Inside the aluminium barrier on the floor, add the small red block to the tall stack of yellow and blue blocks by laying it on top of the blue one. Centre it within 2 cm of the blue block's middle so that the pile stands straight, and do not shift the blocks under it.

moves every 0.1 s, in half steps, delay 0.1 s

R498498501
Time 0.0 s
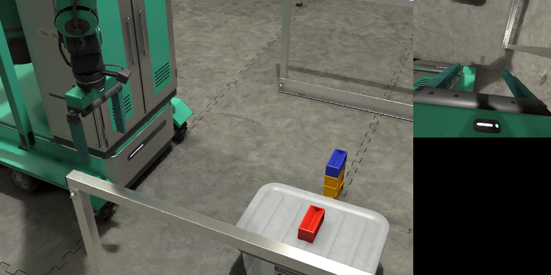C536 R426678484500600500453500412128e445512452

R511498499
R528500496
R554500490499500498500
R579502485
R598504481498500497500
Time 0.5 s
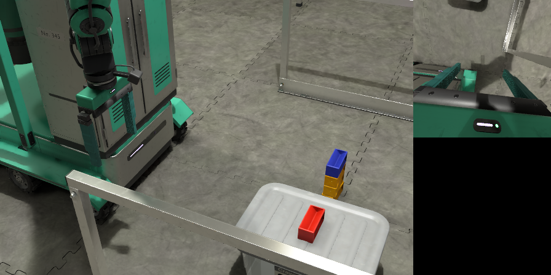C536 R437678482500600500453500412128e454510456

R606506481
R610508479498500497500
R610512479497498495500
R610514479497498495500
R608514480497500495500
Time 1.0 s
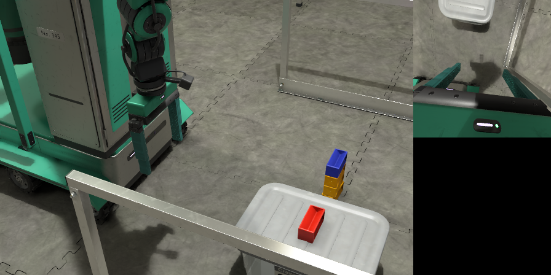C536 R467681477504600498453500412128e471508465

R608516480497500495500
R607520478496500493500e542532525
R606520481496500493500e538538522
R605522479497498495500
R606524481497498495500
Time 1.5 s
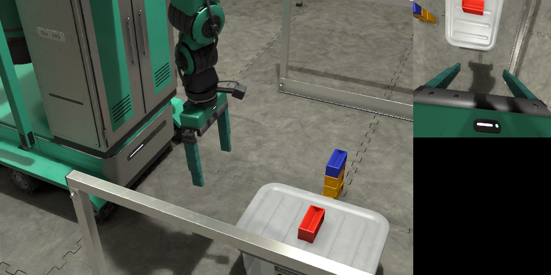C536 R496687471509600495453500412128e482513472

R606526481497500495500
R602528481497500495500
R603530478496500493500
R606534481
R599536480497500495500
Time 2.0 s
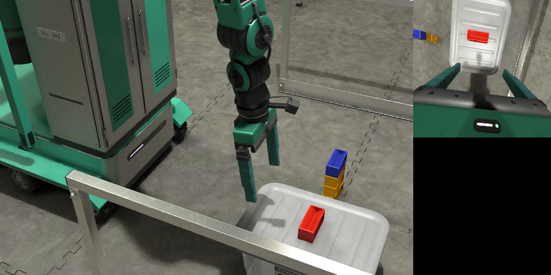C536 R525696466513599493454500411128e491524479

R591538482
R581540484498500497500
R560534489498500497500
R540526493
R525518495
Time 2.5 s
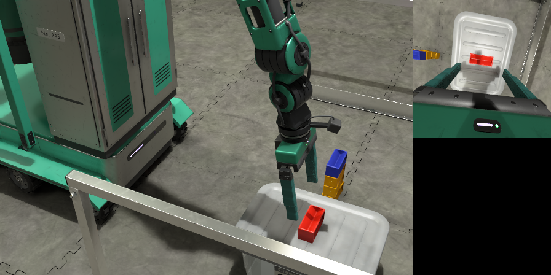C536 R543705462515599493454500411128e495537485

R512508498
R504502500
hold
hold
hold
hold
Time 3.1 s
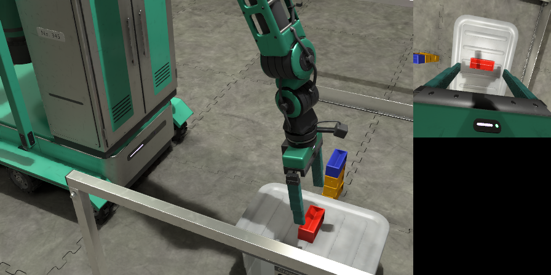C536 R546708462515598492454500411128e496542486

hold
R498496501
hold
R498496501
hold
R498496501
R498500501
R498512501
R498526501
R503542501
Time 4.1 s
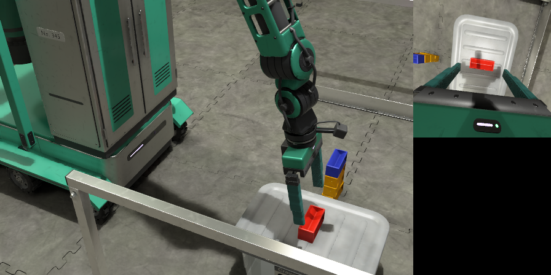C536 R546709462515598492454500411128e496543486

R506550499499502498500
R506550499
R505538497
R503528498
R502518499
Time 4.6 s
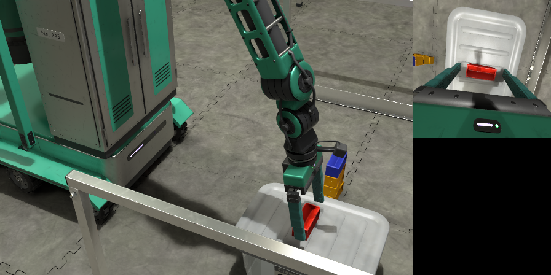C536 R547722461515598492453500412128e495559490

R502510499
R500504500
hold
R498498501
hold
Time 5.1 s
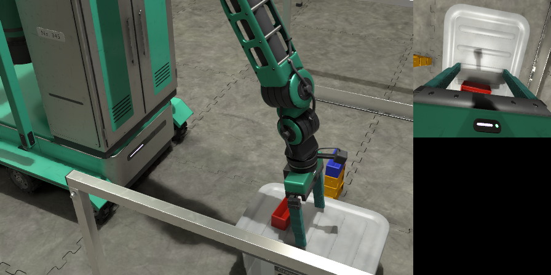C536 R548725461516598492453500412128e494562491

hold
R491486508500502500500
R479476516500506500500
R464474525500510500500
R453482534499512503500e497488490
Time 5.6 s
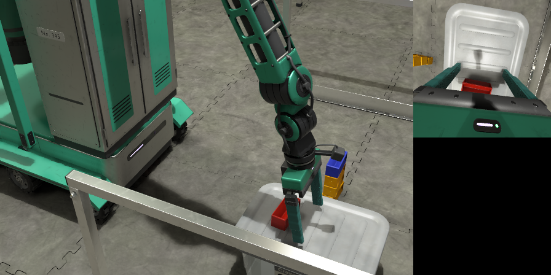C536 R545722463516598491450500413128e495555489

R454496533499508503500e493506495
R461510529500504500500e494524501
R469516522
R479514516
R489510509
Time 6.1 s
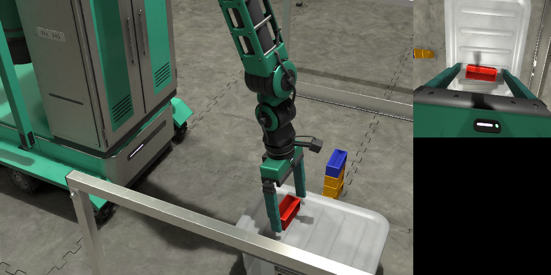C536 R535723470515598490446500416128e494554487

R494506506
R497500502
hold
hold
hold
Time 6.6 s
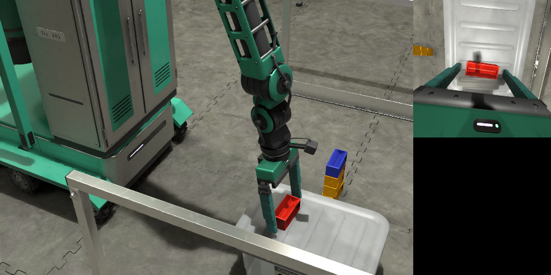C536 R534725471514598490446500416128e493555487

R500496500500502500460
R500496500500502500460
R500496500500500500460
R498498501500500500460
R498498501500500500460
R498498501500500500490
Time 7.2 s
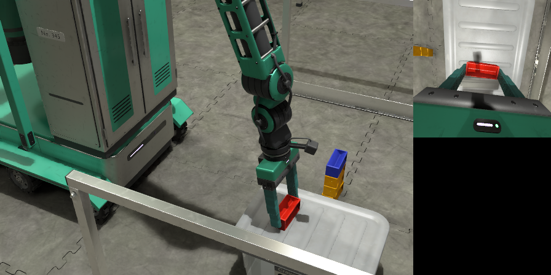C536 R534725471514599490445500416089e493555487

R498498501500500500490
R498498501500500500490
R498490501
R500474500
R500456500
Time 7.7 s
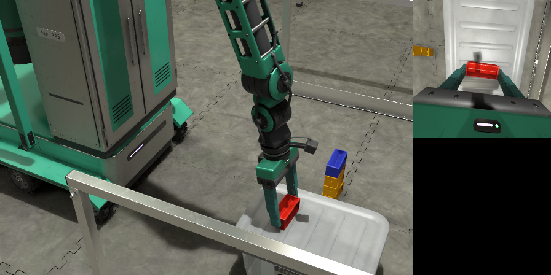C536 R534722471514599490445500416088e494553486

R499444503
R498446501
R500460500
R500476500
R498486501
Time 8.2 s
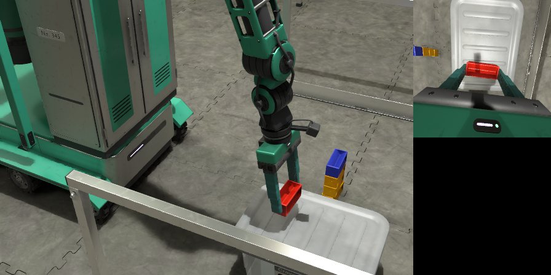C536 R534712471514599490445500416088e495541485

R498492501
hold
hold
hold
R510496513
R521494529500498500500
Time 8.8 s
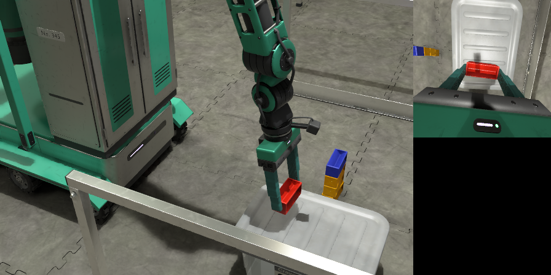C536 R535711472514599491445500416088e495541485

R536492551
R548492567500498500500
R557492580499498498500
R559494584499496498500
R560496585500496500500
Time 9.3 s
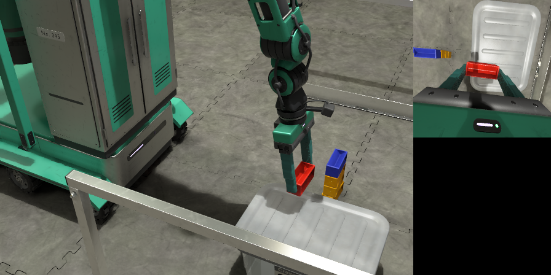C536 R548710490515598491447500415088e504541497

R560498585500496500500e533538562
R560500585500496500500e528540562
R560502585499496498500
R560504585499496498500
R559506584
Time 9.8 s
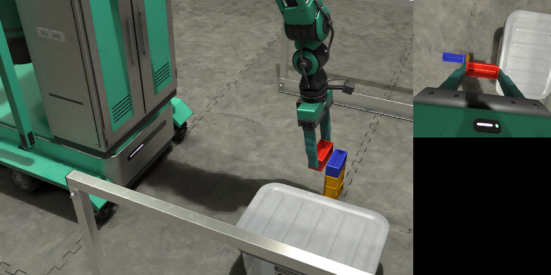C536 R564711513515598491451500413088e513545513

R559512584500496500500
R555518579
R548528567
R535536549501498497500
R519536529
